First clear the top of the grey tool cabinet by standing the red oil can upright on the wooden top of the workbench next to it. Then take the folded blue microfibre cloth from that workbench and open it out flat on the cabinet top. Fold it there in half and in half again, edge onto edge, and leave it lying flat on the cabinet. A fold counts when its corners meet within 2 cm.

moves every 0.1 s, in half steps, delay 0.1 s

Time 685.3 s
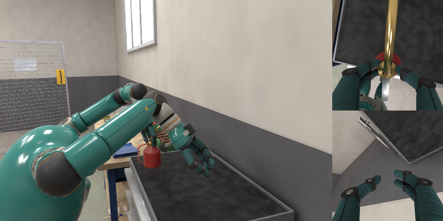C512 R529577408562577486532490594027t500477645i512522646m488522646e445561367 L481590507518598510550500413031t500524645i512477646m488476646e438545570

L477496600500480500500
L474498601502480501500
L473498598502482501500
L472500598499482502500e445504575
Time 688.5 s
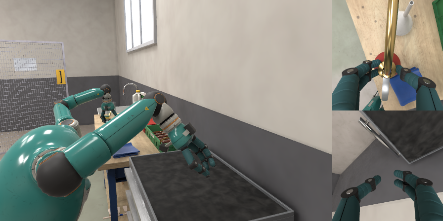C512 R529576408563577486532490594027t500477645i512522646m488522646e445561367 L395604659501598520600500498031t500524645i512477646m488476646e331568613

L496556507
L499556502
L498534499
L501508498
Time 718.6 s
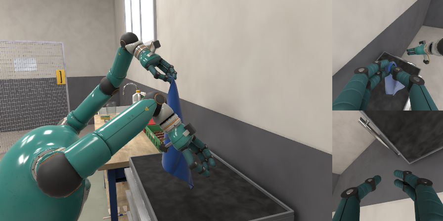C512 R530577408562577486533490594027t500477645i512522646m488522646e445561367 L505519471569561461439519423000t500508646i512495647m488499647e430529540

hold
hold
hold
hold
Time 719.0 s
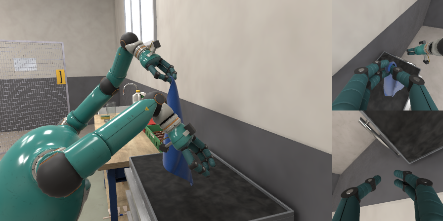C512 R530577408562577486533490594027t500477645i512522646m488522646e445561367 L505519471569561461439519423000t500508646i512495647m488499647e430529540

hold
hold
hold
hold
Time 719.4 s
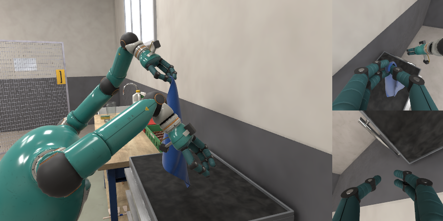C512 R530577408562577486533490594027t500477645i512522646m488522646e445561367 L505519471569561461439519423000t500508646i512495647m488499647e430529540

hold
hold
hold
hold
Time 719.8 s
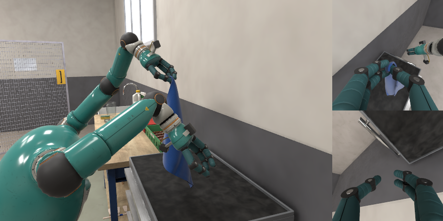C512 R530577408562577486533490594027t500477645i512522646m488522646e445561367 L505519471569561461439519423000t500508646i512495647m488499647e430529540

hold
hold
hold
hold
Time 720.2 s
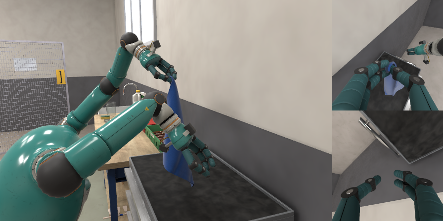C512 R530577408562577486533490594027t500477645i512522646m488522646e445561367 L505519471569561461439519423000t500508646i512495647m488499647e430529540

hold
hold
hold
hold
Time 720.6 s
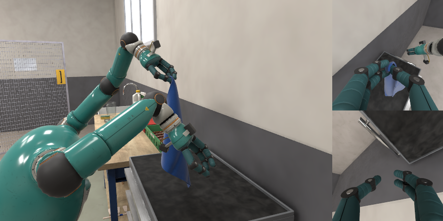C512 R530577408562577486533490594027t500477645i512522646m488522646e445561367 L505519471569561461439519423000t500508646i512495647m488499647e430529540

hold
hold
hold
hold
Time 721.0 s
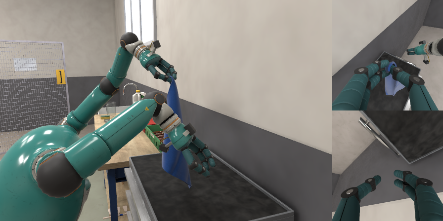C512 R530577408562577486532490594027t500477645i512522646m488522646e445561367 L505519471569561461439519423000t500508646i512495647m488499647e430529540

hold
hold
hold
hold
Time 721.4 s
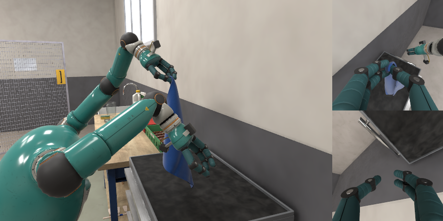C512 R530577408562577486533490594027t500477645i512522646m488522646e445561367 L505519471569561461439519423000t500508646i512495647m488499647e430529540

hold
hold
hold
hold
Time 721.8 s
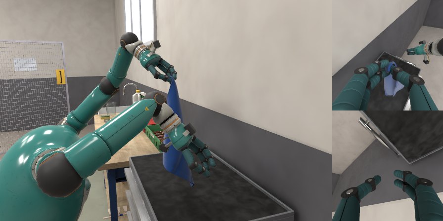C512 R530577408562577486533490594027t500477645i512522646m488522646e445561367 L505519471569561461439519423000t500508646i512495647m488499647e430529540

hold
hold
hold
hold
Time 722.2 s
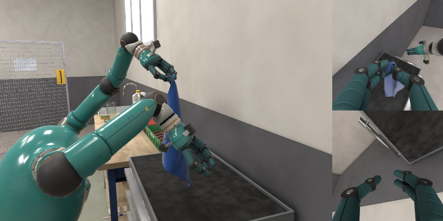C512 R530577408562577486533490594027t500477645i512522646m488522646e445561367 L505519471569561461439519423000t500508646i512495647m488499647e430529540

hold
hold
hold
hold
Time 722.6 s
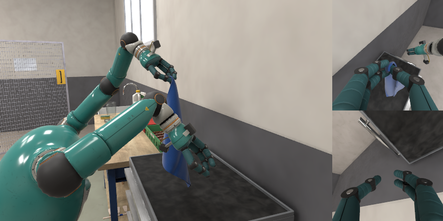C512 R530577408562577486533490594027t500477645i512522646m488522646e445561367 L505519471569561461439519423000t500508646i512495647m488499647e430529540

hold
hold
hold
hold
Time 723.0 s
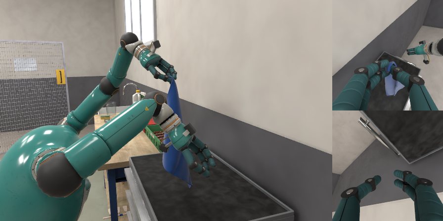C512 R530577408562577486533490594027t500477645i512522646m488522646e445561367 L505519471569561461439519423000t500508646i512495647m488499647e430529540

hold
hold
hold
hold
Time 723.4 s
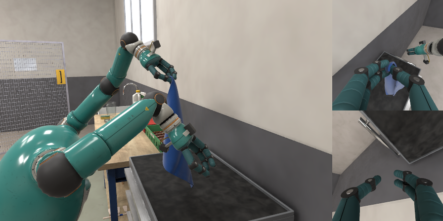C512 R530577408562577486533490594027t500477645i512522646m488522646e445561367 L505519471569561461439519423000t500508646i512495647m488499647e430529540

hold
hold
hold
hold
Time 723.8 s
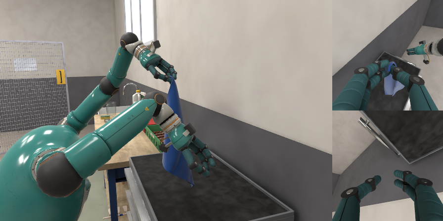C512 R530577408562577486533490594027t500477645i512522646m488522646e445561367 L505519471569561461439519423000t500508646i512495647m488499647e430529540

hold
hold
hold
hold
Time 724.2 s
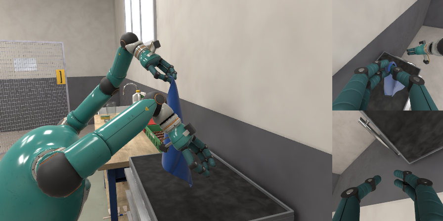C512 R530577408562577486533490594027t500477645i512522646m488522646e445561367 L505519471569561461439519423000t500508646i512495647m488499647e430529540

hold
hold
hold
hold
